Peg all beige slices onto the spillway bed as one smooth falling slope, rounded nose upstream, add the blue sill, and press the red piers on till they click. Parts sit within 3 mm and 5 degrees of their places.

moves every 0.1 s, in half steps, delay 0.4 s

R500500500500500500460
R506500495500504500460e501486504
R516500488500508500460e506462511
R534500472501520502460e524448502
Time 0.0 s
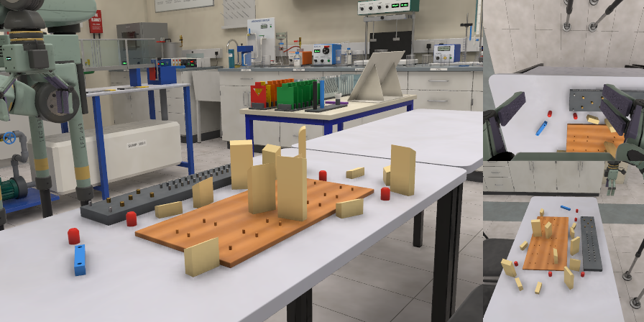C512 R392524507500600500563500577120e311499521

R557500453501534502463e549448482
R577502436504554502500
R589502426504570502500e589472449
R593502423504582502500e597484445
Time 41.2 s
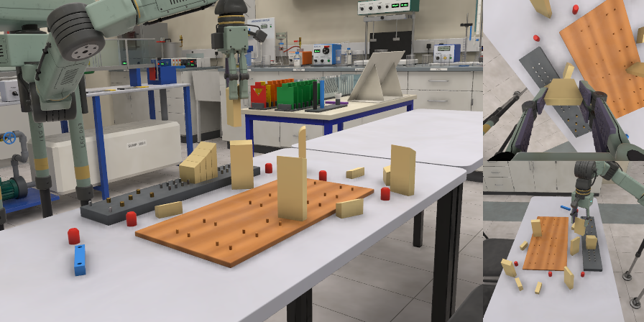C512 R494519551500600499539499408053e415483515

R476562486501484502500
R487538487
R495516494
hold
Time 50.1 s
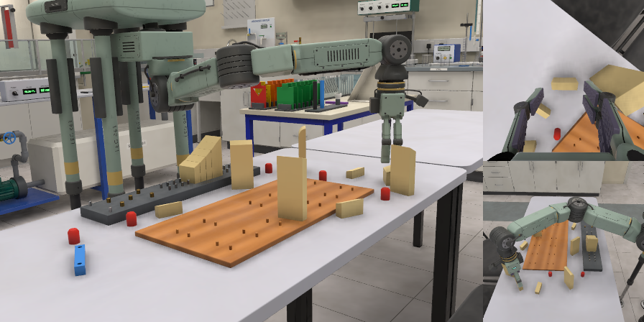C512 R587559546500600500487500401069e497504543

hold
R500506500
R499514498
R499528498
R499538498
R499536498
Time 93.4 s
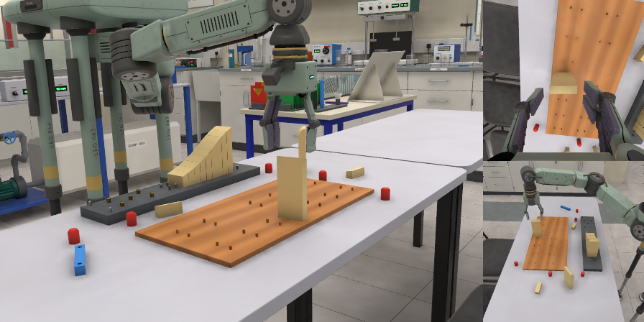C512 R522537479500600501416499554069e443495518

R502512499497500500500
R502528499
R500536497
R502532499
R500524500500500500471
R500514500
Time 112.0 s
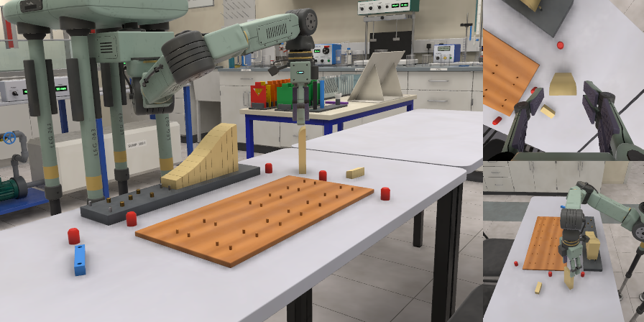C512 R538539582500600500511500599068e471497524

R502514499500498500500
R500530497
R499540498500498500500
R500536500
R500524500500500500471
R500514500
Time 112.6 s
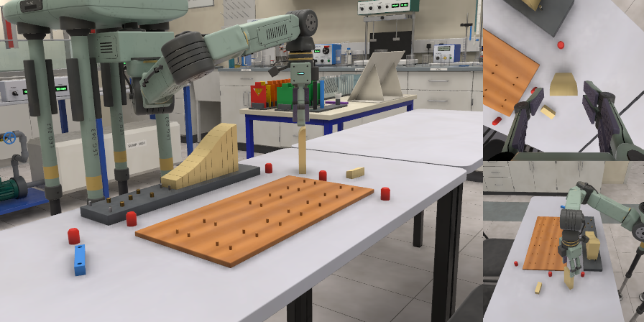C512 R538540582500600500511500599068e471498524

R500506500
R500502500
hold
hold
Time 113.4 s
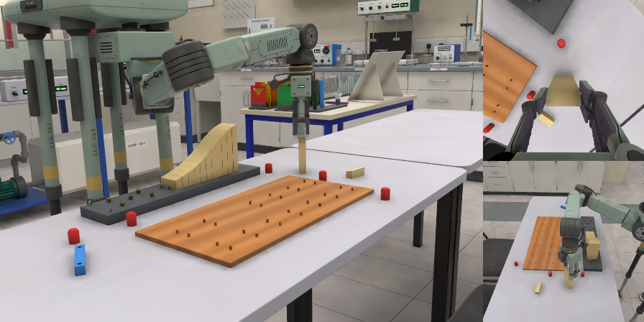C512 R538548581500600500510500600054e471502523

R492454499500522500500
R482442499500546500500
R466440498500566500500
R455450497500576500500
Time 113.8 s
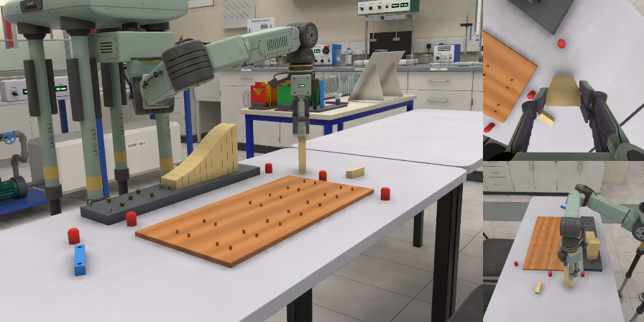C512 R538548581500600500510500600053e471502523

R448460498500582500500e440444501
R445472497501582502500e434446503
R442480497501584502500e444474496
R444484496500584500500e448490492
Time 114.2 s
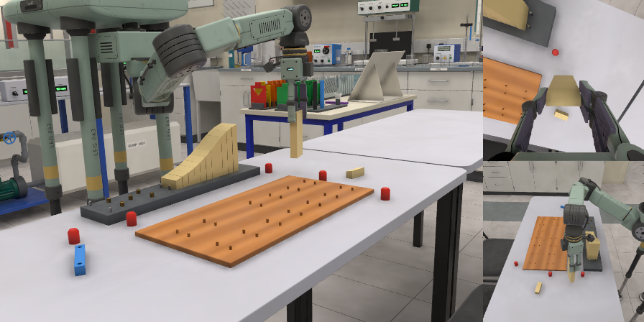C512 R533536581500600500545500589053e467494524

R444488496500584500500e456504489
R444490496501582502500e451498492
R442496494501582502500e444494496
R440498494501582502500e441498495
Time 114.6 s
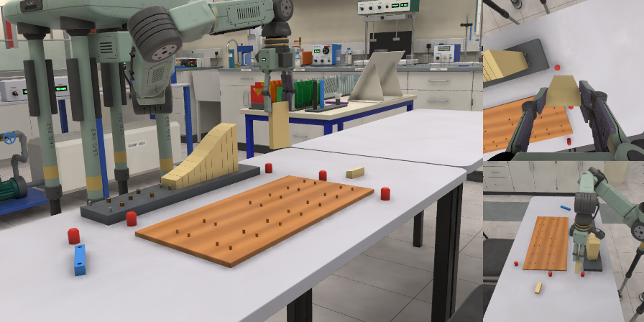C512 R523530581500600500584500555053e454484524

R434502493501582502500e429494499
R433508491501580502500e426500499
R440520488500566503500e438518492
R453528485500548500500e445522494
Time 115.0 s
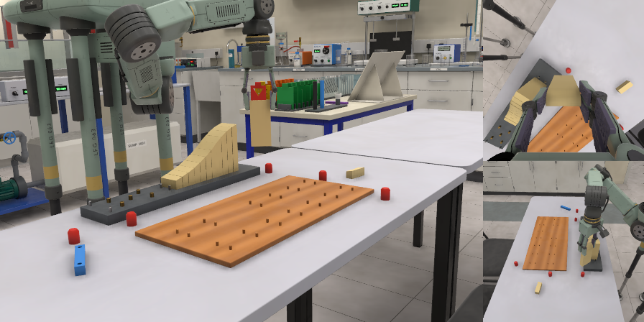C512 R509529580501600500599499490053e443484522

R469530486500528500500e459518496
R484522489
R494514495
hold
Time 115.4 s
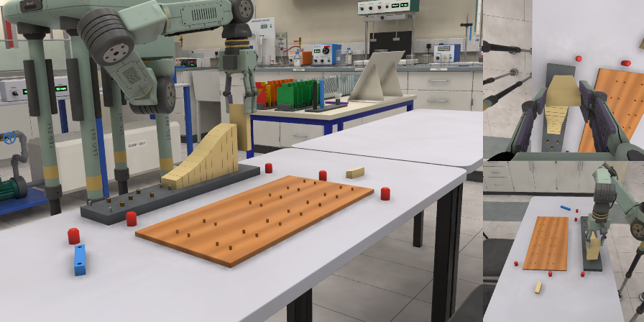C512 R496532578500600500581500441053e428485522

hold
R500498500
hold
hold
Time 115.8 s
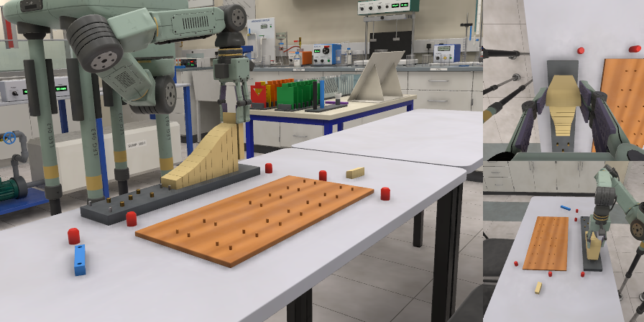C512 R493536576501600500576500435053e422488521

R499500498
R497502492500500503500
R497504492
R498508497
R498510501
R498510501
R500508500
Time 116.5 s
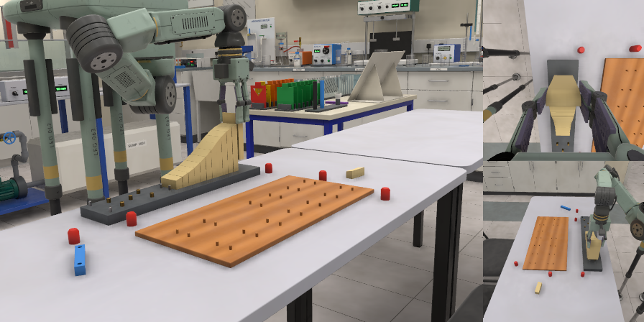C512 R492536576500600500576500435053e422488521

R500510500
R500510500
R500510500
R500510500
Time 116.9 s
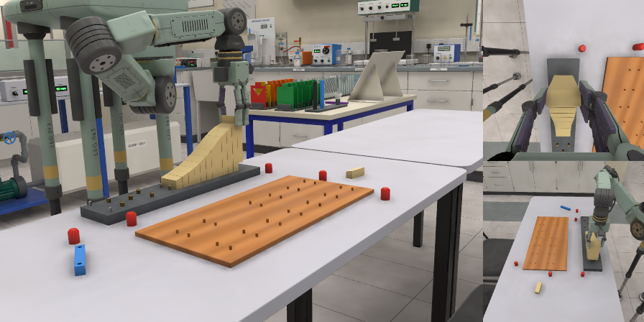C512 R492538575499600500576500435053e422489520

R500510500
R500512500
R500510500
R500508500
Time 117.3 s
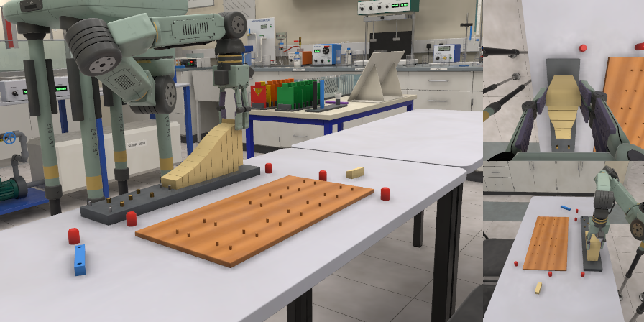C512 R492540575499600500576501435053e422490520

hold
hold
R500500500500500500514
hold
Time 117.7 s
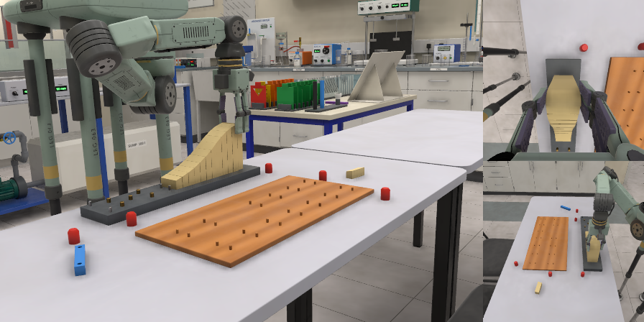C512 R492543575499600500576501435053e422491520

hold
hold
hold
hold
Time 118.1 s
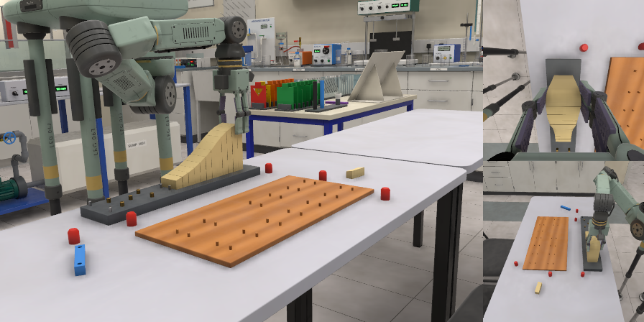C512 R492543575499600500576500435054e422491520

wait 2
R500488500
R500474500500500500504
R502454499500502500500
R507444499500504500500
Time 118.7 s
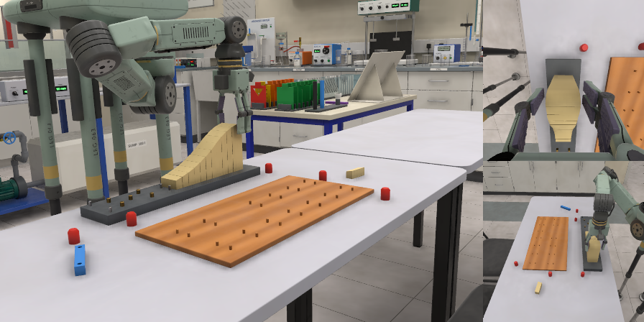C512 R492543575499600500576500435068e422491520

R532446496500512500500
R559458492500524500497
R590470489500538500500e580478506
R611482487500550500500e609504497
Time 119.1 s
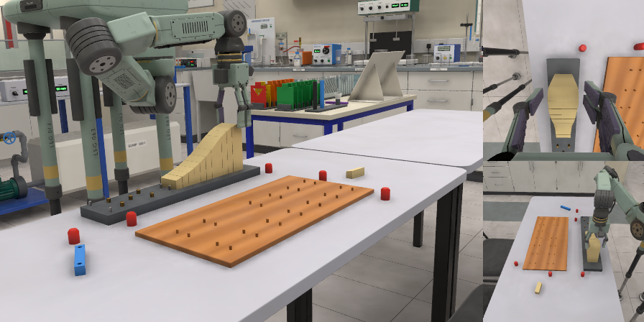C512 R492537575500600500576500435072e422489521

R623496486500560500500e614510500
R627506485499568498500e609506510
R626514483499574498500e601508516
R625524485499578498500e600518519
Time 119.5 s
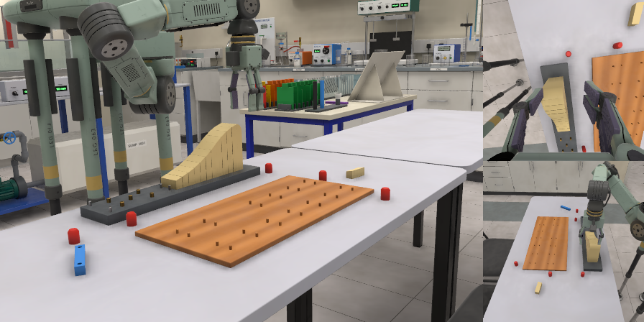C512 R501528574499600500567500426071e431482522

R620534486499576498500e590514524
R621544487498578497500e584506531
R616556486498576497500
R606568487498570497500
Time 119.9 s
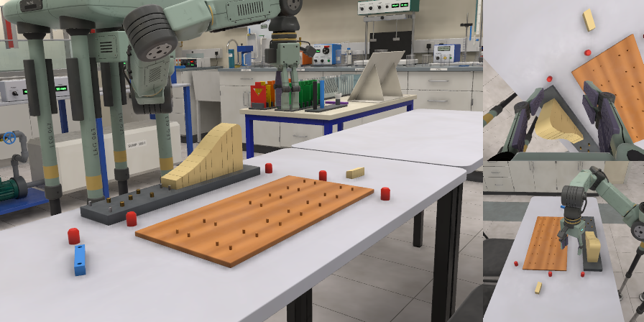C512 R526528571499600501528501404069e454484524

R591586488498566497500
R574596491498558497500
R548598493498546497500
R525586496500532497500
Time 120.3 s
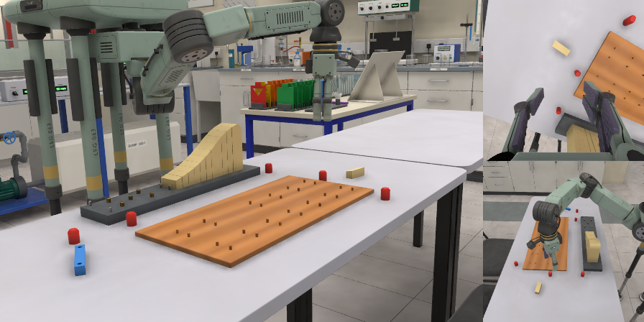C512 R554536567498600501467500405069e473486530

R509564498500518497500
R503542500
R501520502
hold
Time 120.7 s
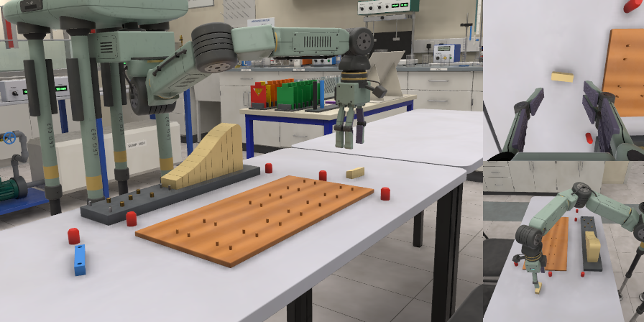C512 R570555565499600500432499427069e486494534

hold
hold
hold
R500512500
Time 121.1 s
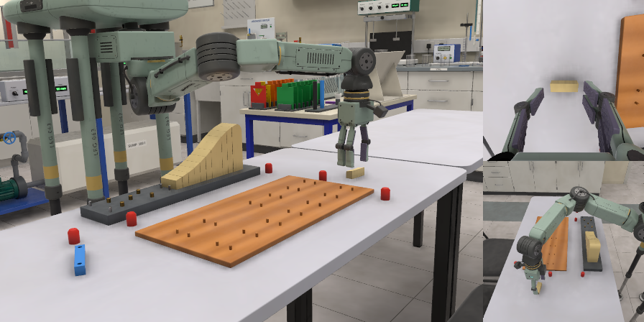C512 R571565564500600500426500433069e487498533

R498526501500502500500
R498534501
R500534500499500498471
R500522500
R499512498500500500500
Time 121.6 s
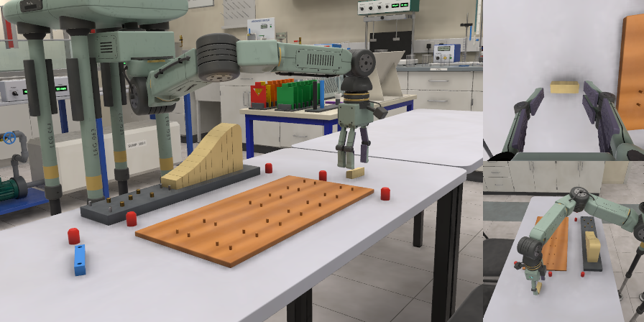C512 R571567564500600500426500433069e487498533

hold
hold
R500488500
R497472500500498500500
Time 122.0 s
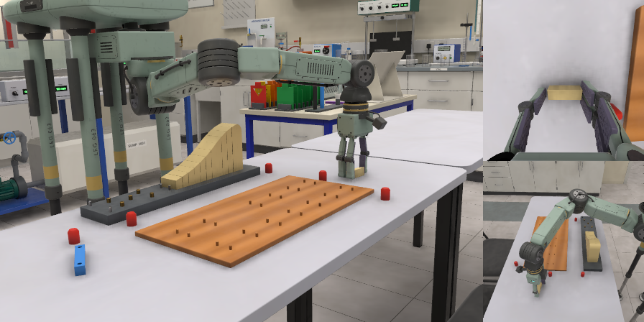C512 R571572565500600500426500433057e487501532

R482448493500492500500
R463434485500484500500
R434430473500474500500
R408438465501466502500
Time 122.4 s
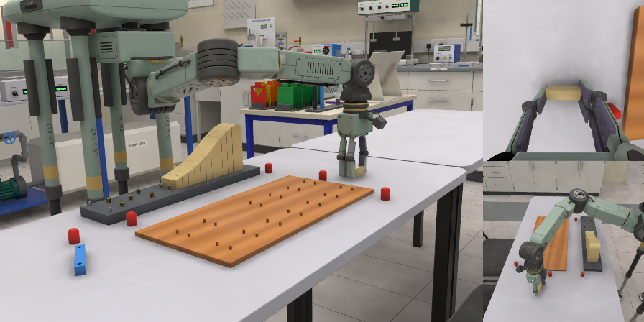C512 R571571564500600500426500433053e487501532

R391450460501460502500
R383460456500454503500
R380470456500450503500e382502462
R377476456501448502500
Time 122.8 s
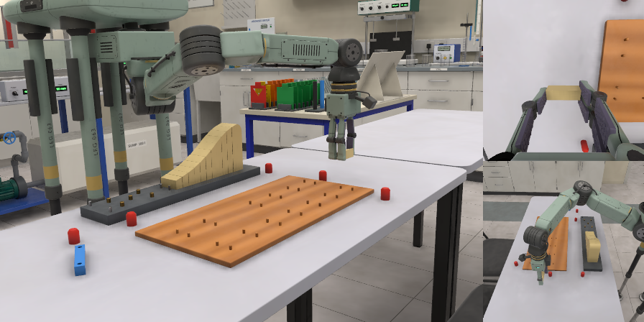C512 R563559562501600499434500425053e478494529

R376482454502444503500
R380486456501444504500
R377490456500442503500
R376494457500442503500
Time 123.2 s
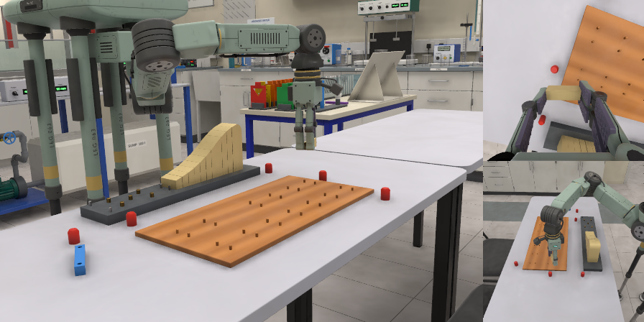C512 R536550552501600499465500406053e455490521

R376496457500442503500
R377500456501444502500e368522529
R376502457501446502500e365522541
R377504459500448503500e370508557
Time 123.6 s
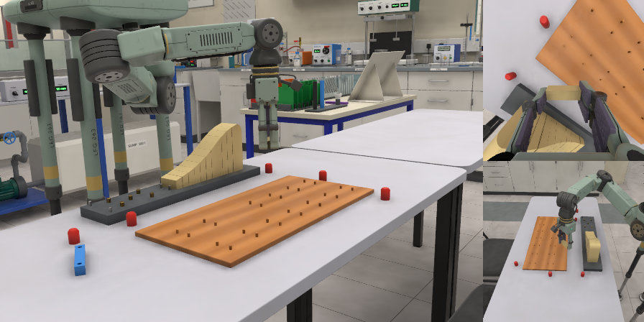C512 R511547543501600500505499400053e428495518

R376510457500450503500e368506571
R378516460501456502500e383506580
R385524465501462502500e394508585
R393532469500466503500e408510584
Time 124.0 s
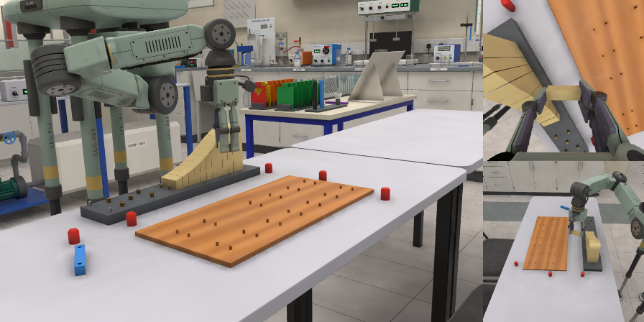C512 R488546536501600500539499408053e399501523

R422540484500474503500e438520560
R455546497500484500500
R485542507500492500500
R502530509
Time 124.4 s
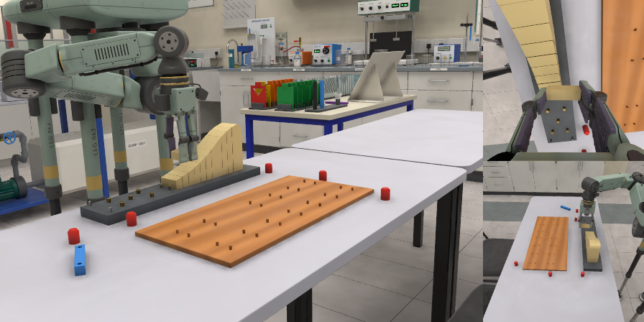C512 R463550528501600500567500426053e374503540

R505516506
hold
hold
hold
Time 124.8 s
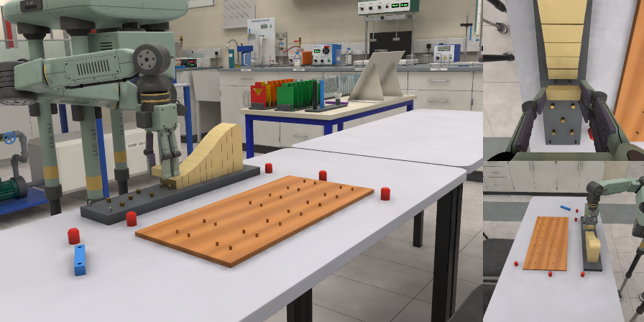C512 R451558527501600500576500435053e364509549

hold
R501502502
R505504504
R505508504502500499500
R501510502
R498510501
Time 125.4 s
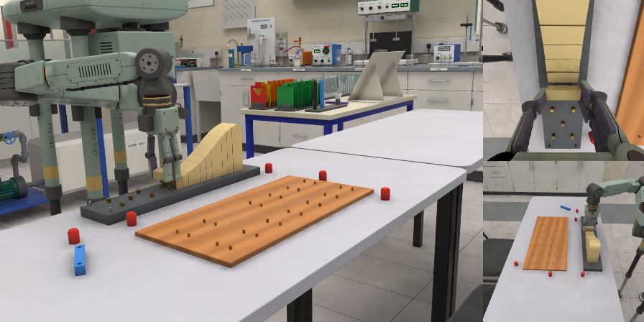C512 R452560528500600500576500435053e364510549

R498510501
R500510500
R500510500
R501510502
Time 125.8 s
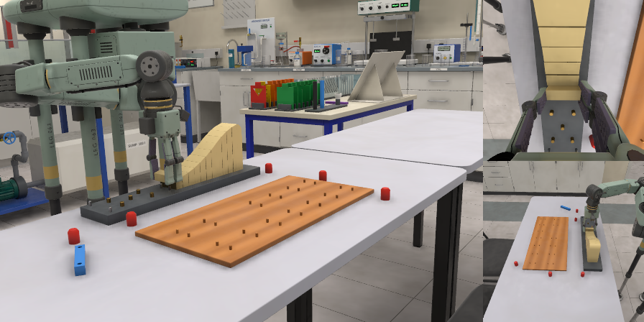C512 R453562528501600501576500435053e365511549

R498512501
R500514500
R500512500
R500508500
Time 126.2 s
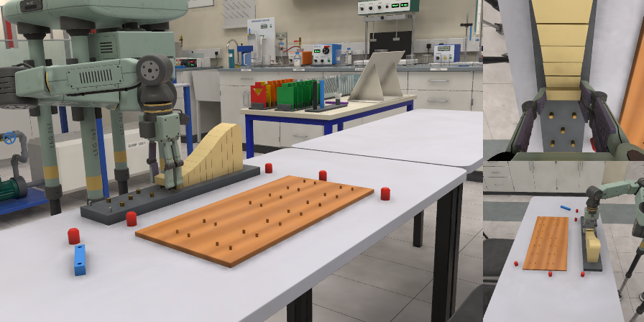C512 R452564528501600501576500435053e364512549

hold
hold
R500502500500500500514
R500500500
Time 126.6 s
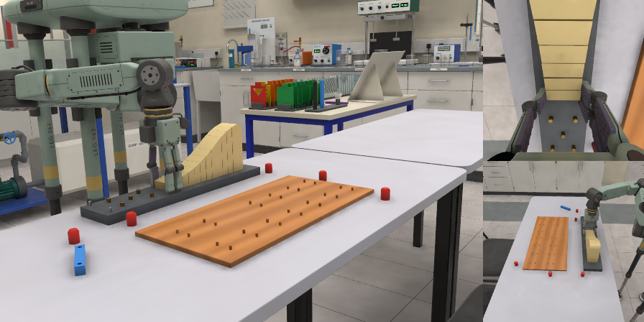C512 R452567529501600501576500435053e364513549

hold
hold
hold
hold
hold
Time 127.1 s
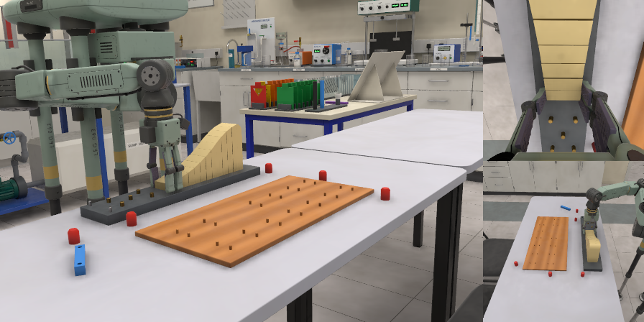C512 R452567529501600501576500435055e364513549

hold
R500488500
R500472500500500500463
R500452497500502500500
R498440491500506500500
R493440465500520500500
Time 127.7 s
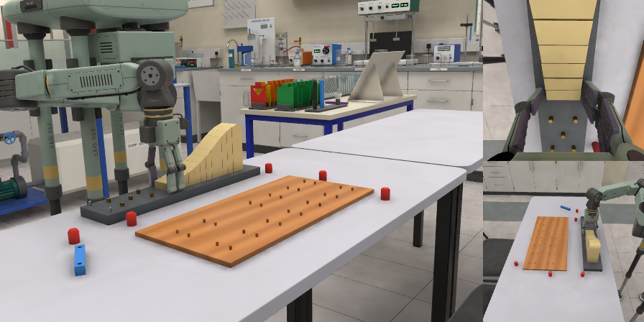C512 R452567529501600501576500435067e364513549

R484454434501536502500
R480464402501554502500
R478474386500568500500
R474484378498580501500
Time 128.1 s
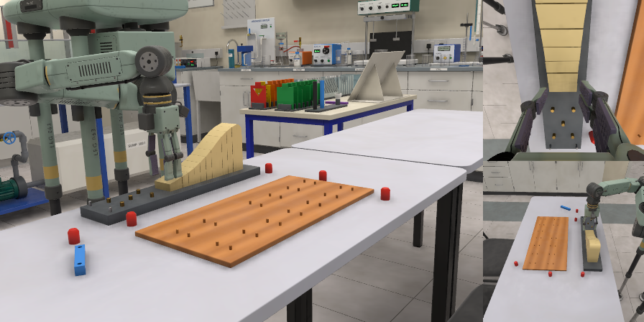C512 R452558528501600501575500434051e365508549

R473490377498586501500
R474496381498586501500
R474500384497588502500
R474506388497588502500
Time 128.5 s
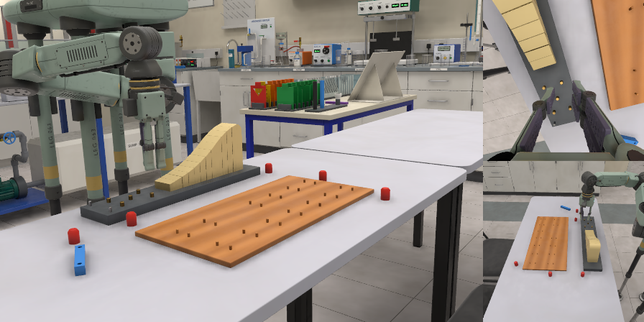C512 R448550510501600501547501412030e367502548

R476510387497588502500
R475514383498588501500
R474520378497588502500
R474530378497582502500
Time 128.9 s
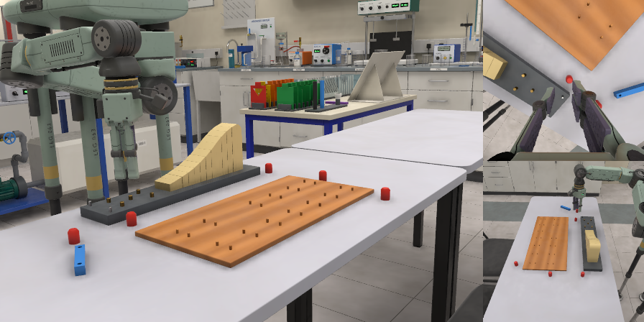C512 R442548485501600501487501401030e374498542

R475540383496576501500
R479554405496560501500
R485562431497544502500
R492554463498524501500
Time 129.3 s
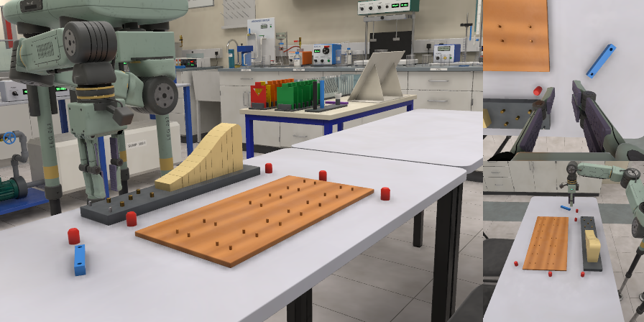C512 R437550461500600501430501428030e384498533

R497540487498510501500
R500520497
hold
hold
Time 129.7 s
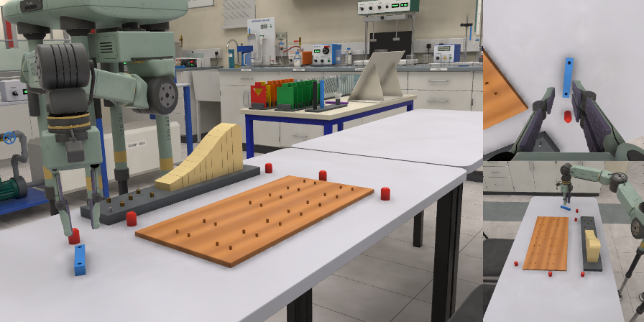C512 R432560441500600501406501466030e397504524

hold
hold
R500512500497500500500
R502522499
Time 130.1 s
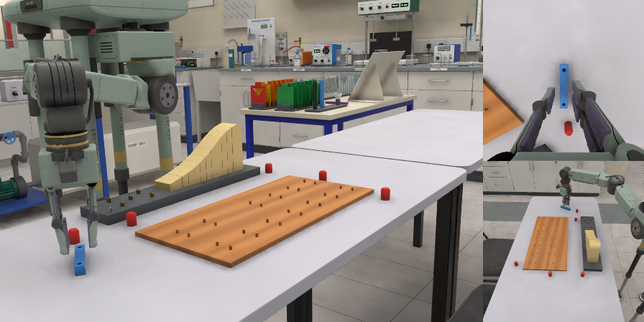C512 R432566439500600501405500470030e398507522

R502528499
R502526499500500500470
R500520500
R500510500
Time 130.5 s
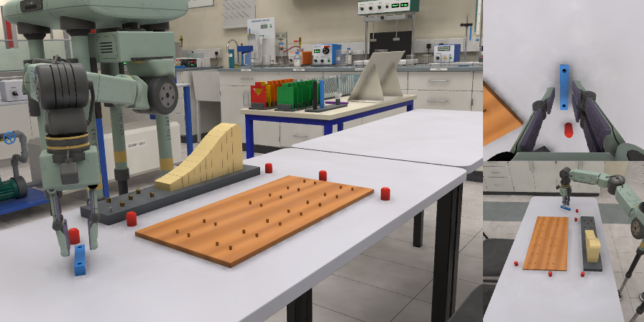C512 R432566439500600500405500470030e397507523

hold
hold
hold
hold
